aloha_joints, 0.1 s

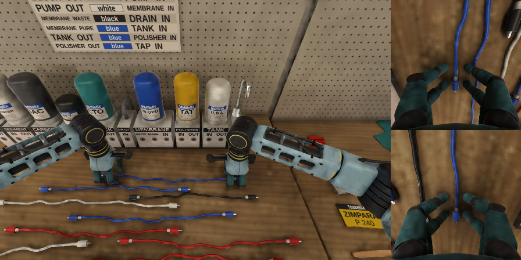R joints 62 36 -77 99 67 -91 61, 455 -127 15, 0 -3 -100, 100 0 0, 26, tips 19 -21 131, 19 21 131, -19 21 131, -19 -21 131. L joints 59 58 -72 100 71 -86 41, 469 285 16, 0 4 -100, -100 0 0, 27, tips 19 22 131, 19 -21 131, -19 -21 131, -19 22 131. Torso joints 706. Base. Head 0 45. Camera 134 1 568, 71 0 -71, 0 -100 0
[1.038, 1.008, -1.264, 1.747, 1.243, -1.493, 0.710, 0.24, 0.019, 0.022, 0.131, 0.019, -0.021, 0.131, -0.019, -0.021, 0.131, -0.019, 0.022, 0.131, 1.087, 0.624, -1.346, 1.735, 1.161, -1.594, 1.071, 0.23, 0.019, -0.021, 0.131, 0.019, 0.021, 0.131, -0.019, 0.021, 0.131, -0.019, -0.021, 0.131, 0.706, 0.000, 0.000, 0.000, -0.001, 0.785]

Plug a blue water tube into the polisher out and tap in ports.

[1.037, 1.003, -1.266, 1.743, 1.241, -1.492, 0.710, 0.24, 0.019, 0.022, 0.131, 0.019, -0.022, 0.131, -0.019, -0.020, 0.131, -0.019, 0.022, 0.132, 1.085, 0.620, -1.349, 1.729, 1.157, -1.592, 1.071, 0.24, 0.019, -0.022, 0.131, 0.019, 0.021, 0.131, -0.019, 0.021, 0.131, -0.019, -0.022, 0.131, 0.705, 0.000, 0.000, 0.000, 0.000, 0.782]
